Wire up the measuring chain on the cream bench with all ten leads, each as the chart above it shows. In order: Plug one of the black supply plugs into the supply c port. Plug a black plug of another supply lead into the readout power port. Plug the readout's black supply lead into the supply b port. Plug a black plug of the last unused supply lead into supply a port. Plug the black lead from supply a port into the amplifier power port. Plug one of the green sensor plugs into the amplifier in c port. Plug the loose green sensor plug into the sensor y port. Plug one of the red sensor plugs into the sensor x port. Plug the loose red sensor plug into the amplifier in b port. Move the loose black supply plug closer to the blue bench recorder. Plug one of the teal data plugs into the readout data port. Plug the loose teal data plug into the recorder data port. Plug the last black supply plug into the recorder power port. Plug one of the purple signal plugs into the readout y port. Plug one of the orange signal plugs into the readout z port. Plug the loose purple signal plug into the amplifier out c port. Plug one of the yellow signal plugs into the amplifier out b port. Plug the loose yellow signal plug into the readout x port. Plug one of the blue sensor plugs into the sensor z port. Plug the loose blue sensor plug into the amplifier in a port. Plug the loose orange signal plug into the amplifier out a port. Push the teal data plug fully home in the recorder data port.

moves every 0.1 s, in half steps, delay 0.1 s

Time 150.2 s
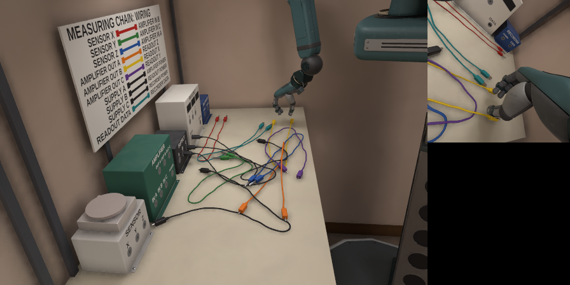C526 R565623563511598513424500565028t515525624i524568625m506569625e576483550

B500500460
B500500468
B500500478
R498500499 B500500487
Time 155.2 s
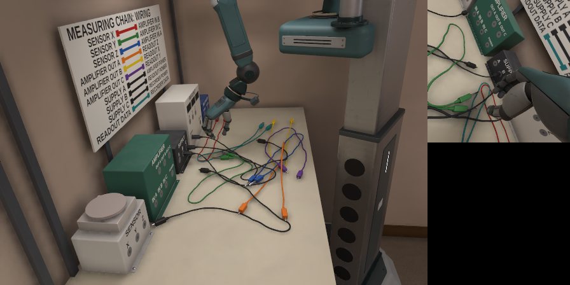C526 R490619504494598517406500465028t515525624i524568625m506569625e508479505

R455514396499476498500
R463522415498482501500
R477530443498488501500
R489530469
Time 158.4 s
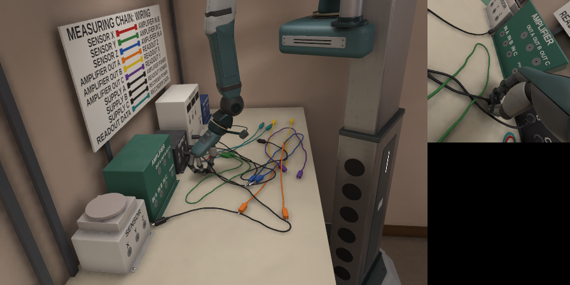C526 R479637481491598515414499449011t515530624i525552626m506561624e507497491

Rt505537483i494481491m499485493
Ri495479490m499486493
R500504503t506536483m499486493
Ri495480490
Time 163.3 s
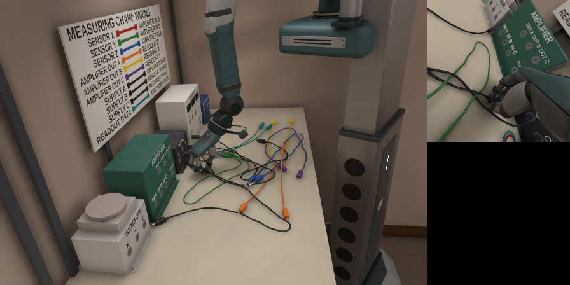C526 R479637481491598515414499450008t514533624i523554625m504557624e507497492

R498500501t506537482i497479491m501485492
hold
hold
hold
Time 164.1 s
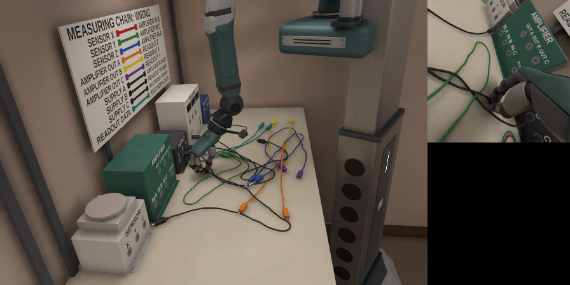C526 R478637481491598515414500449007t513533624i524553626m510557624e507497492

hold
Rt504523492i497488495m497491496
Rt500502500i500499500m500499500
Rt500498500i500502500m500502500
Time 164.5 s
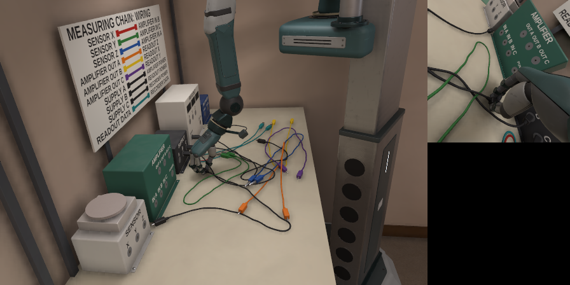C526 R478637481491598515414500449008t512532624i523553626m510557624e507497492

Rt500497500i500504500m501504500
Rt501493499i500513499m501509499
Rt502491499i501516500m499511500
Rt502496500i500515499m497507501
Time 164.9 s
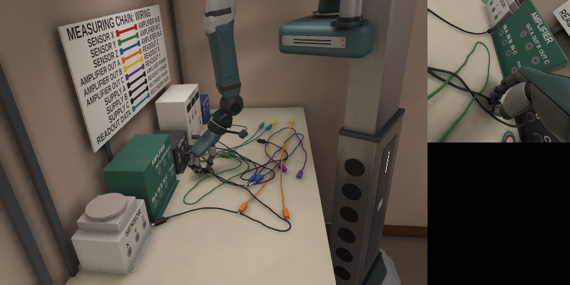C526 R478637481491598515414500449022t513526624i524561625m511564624e507497492

Rt502500501i500505500
Rm498500501
R501504502i500498500
Rt501507500i500495500m499495500
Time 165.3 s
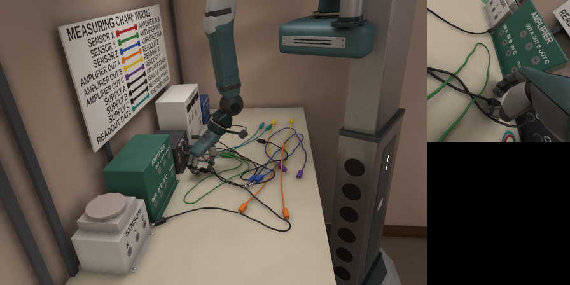C526 R478637481491598515414500449030t514524625i524570625m507569625e507497492

R503504500
Rt500506500i500495500m499495500
Rt500505500i500495500m500495500
Rt500505500i500495500m500495500
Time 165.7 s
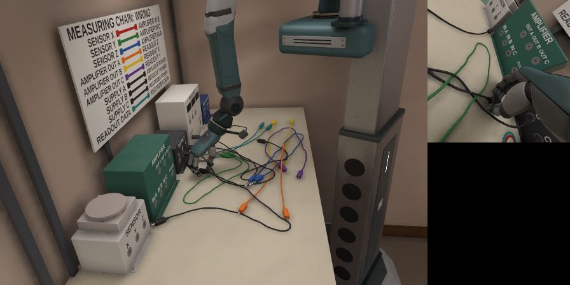C526 R478637481490598514414499449020t515530625i524567625m507564625e507497492

Rt500500499i500494500m500499500
Ri500494500
Rt500499500i500493500
Ri500493499
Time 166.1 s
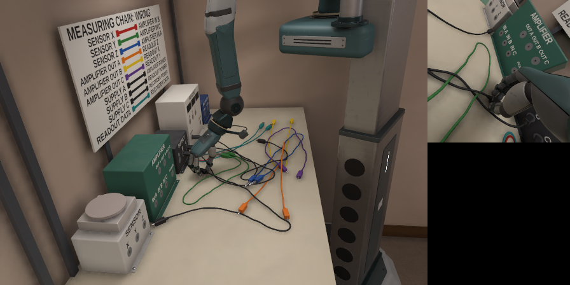C526 R478637481490598514414499450016t515531624i524561626m507562626e507497492

Rt500499500i500492499
Ri500493500
Rt501507499i499497499m500497499
Rt502522493i498492496m499490496
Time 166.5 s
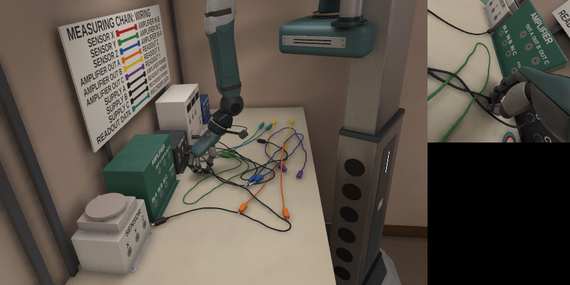C526 R478637481490598514414499450014t515529624i524554627m506562626e507497492

Rt504534486i496485492m499484493
Rt505537482i496482491m499483491
Ri496481491m499483491
Rt505536482
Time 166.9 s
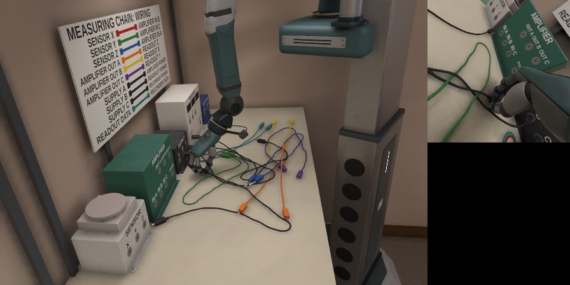C526 R478637481491598514414499449008t515534624i526554625m507559625e507497492

hold
Rt506537482i499480491
R500500503
R500488503502500499500
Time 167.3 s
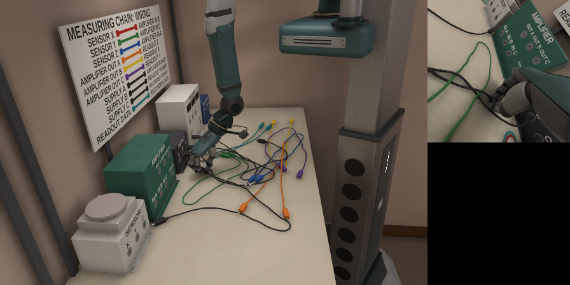C526 R479637481491598515414499449008t515533624i524555625m507557624e507497492

R501472502502498499500t505537482i494482492m499485493
R501458502507492499500t505530488i493487495m499488495
R501454502511484498500t505529489
R500462500519476497500i496485494
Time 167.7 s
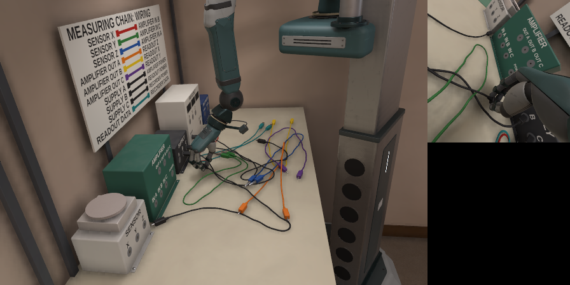C526 R479630482491598518416502446008t513534624i524555626m508558625e509488492

R501472502524466495500
R501478502529460493500t505528488
R504482502529456493500
R505484503529454493500
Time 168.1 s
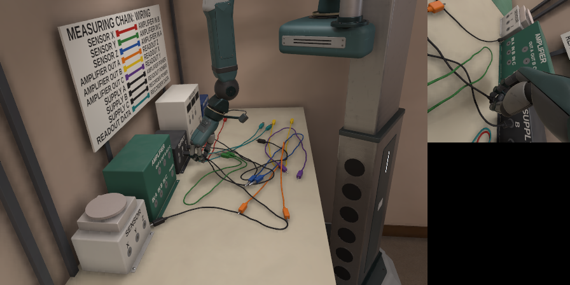C526 R479624482487593534433517427008t513534624i525555626m507559625e511481491

R504484505529454493500
R503488503526456493500
R500492503523460493500
R491504505518470493500
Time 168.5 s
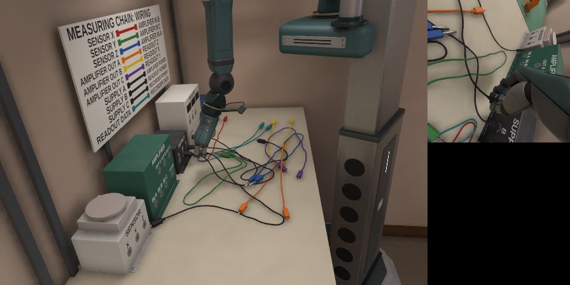C526 R480621484477586546462536415008t513534624i525555626m507559625e512477490

R483514504512480495500
R477524507506490498500
R471532507
R474530504
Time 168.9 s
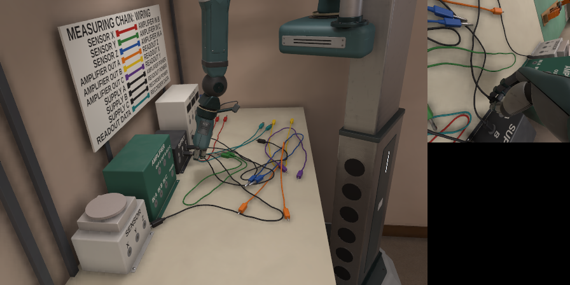C526 R475625485474583550475544414008t513534624i525555626m507559625e510483491

R479524503500502500500
R489514502i495484493
hold
hold
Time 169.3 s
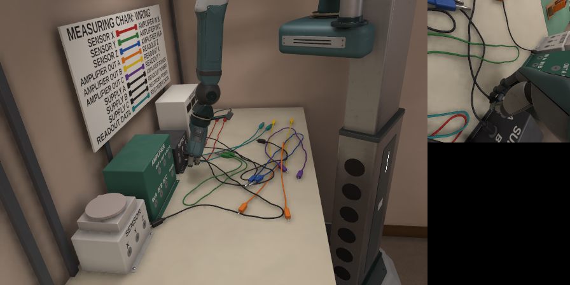C526 R472629486474583550474544414008t512534624i524555626m507559625e509486491

hold
hold
hold
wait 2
R491498502502502490500
